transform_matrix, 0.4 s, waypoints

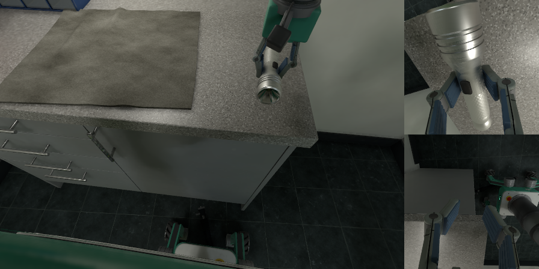R 418 -334 301, 0 1 -100, -98 17 0, 34. L 454 -85 247, 0 0 -100, 10 100 0, 24. Base. Head 8 57. Camera 112 6 521, 53 8 -84, 14 -99 0
right matrix: -0.174 -0.985 0.004 0.418 -0.985 0.174 0.007 -0.334 -0.007 -0.002 -1.000 0.301; gripper: 0.034
left matrix: -0.995 0.098 0.002 0.454 0.098 0.995 0.001 -0.085 -0.002 0.001 -1.000 0.247; gripper: 0.024
base: 0.000 0.000 0.000
head: 0.138 1.001

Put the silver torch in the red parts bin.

right matrix: -0.180 -0.984 0.004 0.418 -0.984 0.180 0.000 -0.333 -0.001 -0.003 -1.000 0.301
left matrix: -0.940 0.341 0.002 0.454 0.341 0.940 0.000 -0.085 -0.002 0.001 -1.000 0.313; gripper: 0.000
